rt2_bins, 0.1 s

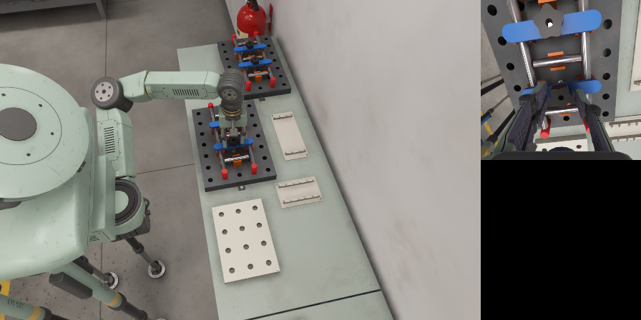R 575 235 102, 0 0 -100, 99 -15 0, 44. Base. Camera 462 -431 1006, 11 54 -84, 98 -20 0

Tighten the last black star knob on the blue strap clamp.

0 128 128 128 128 128 170 161 128 128 128
